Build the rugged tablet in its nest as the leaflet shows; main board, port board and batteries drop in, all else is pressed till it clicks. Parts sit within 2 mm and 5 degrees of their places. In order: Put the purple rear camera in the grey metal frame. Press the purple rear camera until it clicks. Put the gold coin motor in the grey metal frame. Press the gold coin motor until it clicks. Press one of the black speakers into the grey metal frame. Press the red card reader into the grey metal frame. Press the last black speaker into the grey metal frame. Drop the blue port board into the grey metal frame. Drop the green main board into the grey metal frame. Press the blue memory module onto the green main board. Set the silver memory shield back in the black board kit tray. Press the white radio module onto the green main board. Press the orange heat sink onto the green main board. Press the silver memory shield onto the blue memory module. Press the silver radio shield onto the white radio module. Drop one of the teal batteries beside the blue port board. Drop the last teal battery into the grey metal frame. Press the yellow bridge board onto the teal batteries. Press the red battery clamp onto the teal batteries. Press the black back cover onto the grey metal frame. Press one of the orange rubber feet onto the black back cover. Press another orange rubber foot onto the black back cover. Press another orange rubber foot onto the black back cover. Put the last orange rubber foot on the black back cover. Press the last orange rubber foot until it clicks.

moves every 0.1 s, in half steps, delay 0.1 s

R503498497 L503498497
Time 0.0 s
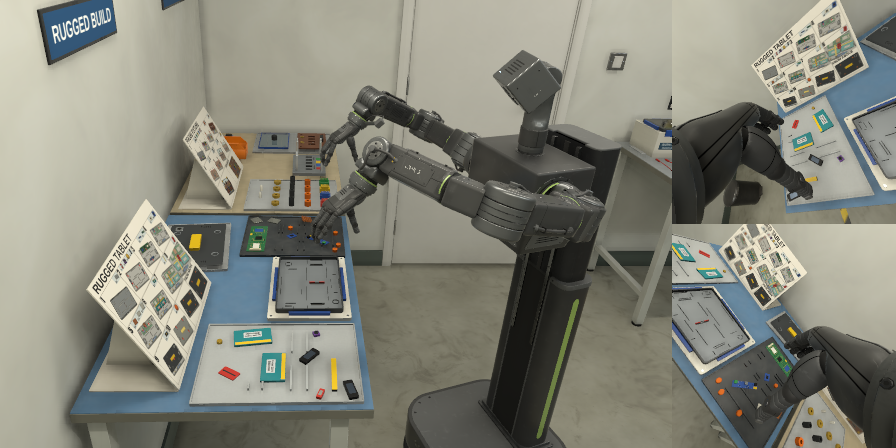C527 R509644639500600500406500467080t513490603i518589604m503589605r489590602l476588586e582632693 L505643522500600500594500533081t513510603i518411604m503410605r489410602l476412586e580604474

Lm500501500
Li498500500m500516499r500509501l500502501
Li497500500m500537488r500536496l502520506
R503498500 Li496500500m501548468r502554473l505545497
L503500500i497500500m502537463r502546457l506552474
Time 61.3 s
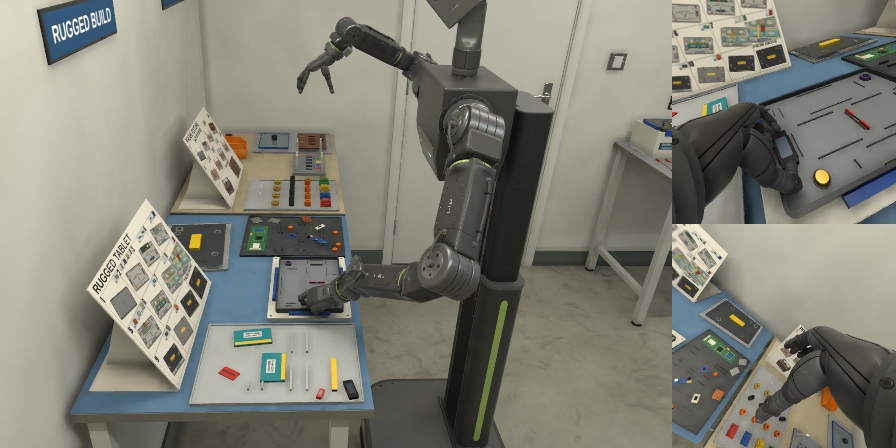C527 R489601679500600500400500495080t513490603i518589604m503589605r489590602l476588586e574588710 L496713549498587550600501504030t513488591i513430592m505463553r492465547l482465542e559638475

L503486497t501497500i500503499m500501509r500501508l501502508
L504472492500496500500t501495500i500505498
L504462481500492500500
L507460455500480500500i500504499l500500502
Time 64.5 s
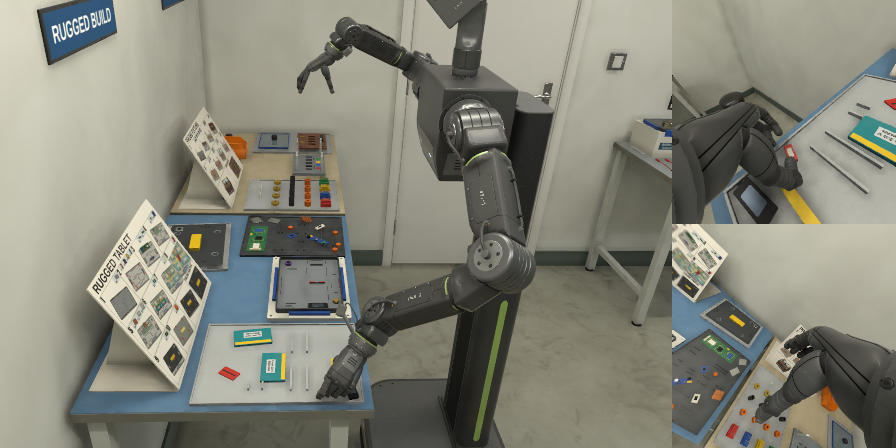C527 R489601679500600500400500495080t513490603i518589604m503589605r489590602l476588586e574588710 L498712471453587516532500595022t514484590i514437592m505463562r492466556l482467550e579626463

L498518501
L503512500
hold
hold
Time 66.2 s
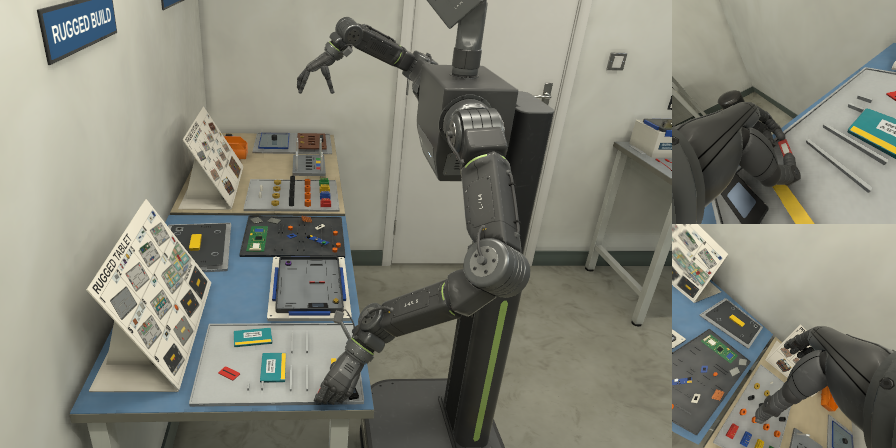C527 R489601679500600500400500495080t513490603i518589604m503589605r489590602l476588586e574588710 L498715472453587516532500595013t514480591i514445592m505463562r492466555l482467550e578629465

Lt500495499i501505498r500500497
Li501506498m500500497l500500498
Lt500496498m500500497r500500498
Lt500497498i501505498r500500498l500500498
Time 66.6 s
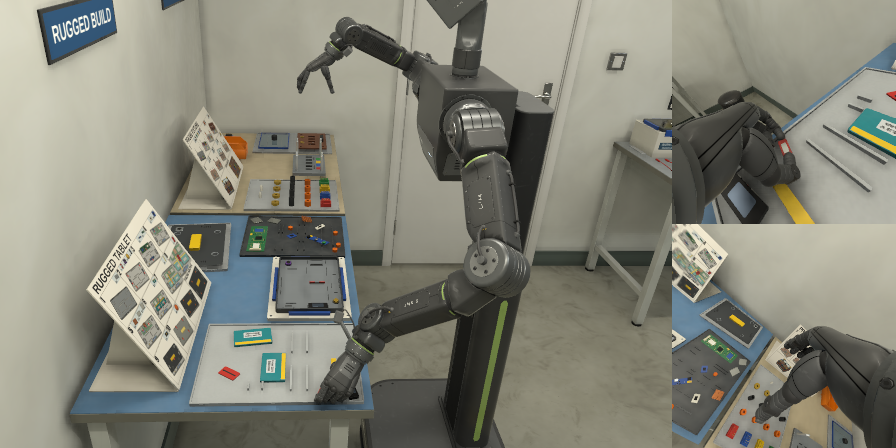C527 R489601679500600500400500495080t513490603i518589604m503589605r489590602l476588586e574588710 L498715472453587516532500595012t514479591i514445592m505463558r492466553l482467547e578629465

Li501504498m500500498r500500498l500499498
Lr500499498l500499499
Lt500498499
Lr500499500
L502498499
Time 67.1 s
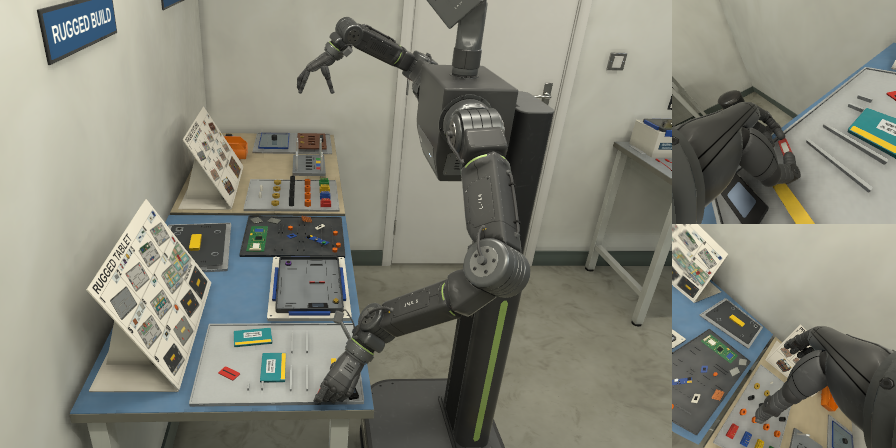C527 R489601679500600500400500495080t513490603i518589604m503589605r489590602l476588586e574588710 L498715472453587516532500595012t515479591i515445592m505463556r492466550l482466546e578629465

L502494499
L500490500
L501482502
L501472504
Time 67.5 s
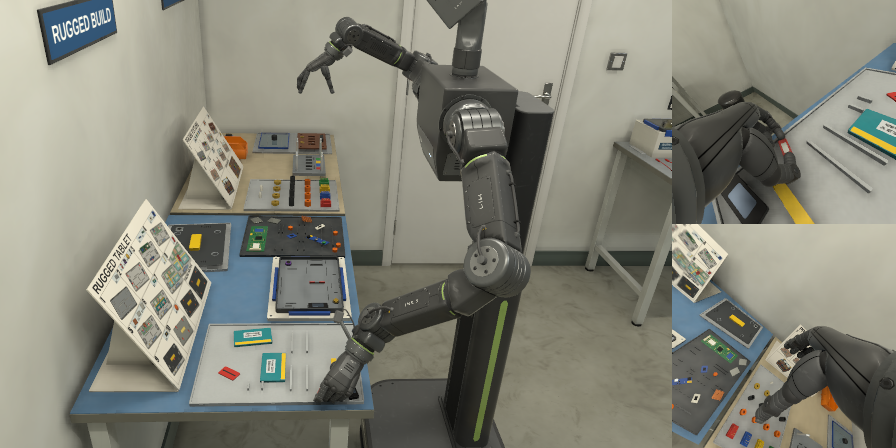C527 R489601679500600500400500495080t513490603i518589604m503589605r489590602l476588586e574588710 L498715472453587516532500595012t515479591i515445592m505463556r492465551l482466546e578628464

L501462510500504500500
L495456528500514500500
L489456549500524500500
L479466578500538500500e488488492
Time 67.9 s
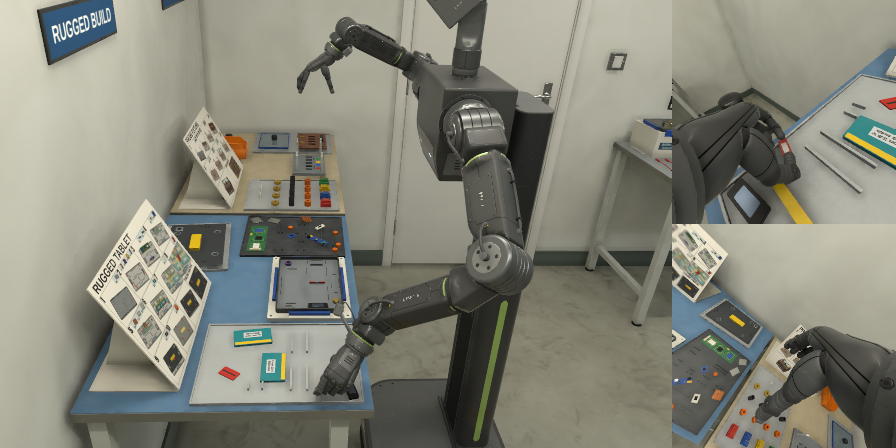C527 R489601679500600500400500495080t513490603i518589604m503589605r489590602l476588586e574588710 L497709474453587518535500594012t515479591i515445592m505463556r492465551l482466546e578625462

L472476600500548500500e480502501
L465486616500556500500e475514508
L462492626501560502500e470522515
L461496627501560502500e467528520
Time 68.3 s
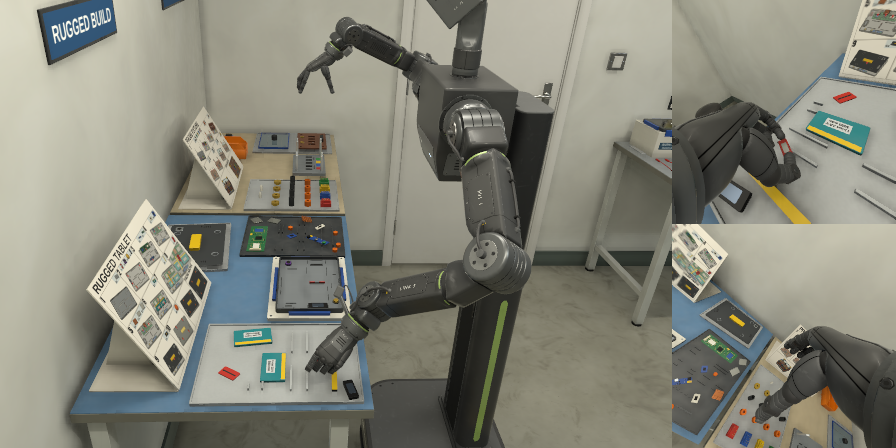C527 R489601679500600500400500495080t513490603i518589604m503589605r489590602l476588586e574588710 L493706489459587528556500583012t515479591i515445592m505463556r492465551l482466546e575626463

L461498630501562502500t499497498i500505499e461528522
L462500632501562502500r500500499e454528526
L465498632501562502500t499496498i500506498l500499499e447526527
L466498631501562502500i501506497m500499499r500499498e439522527
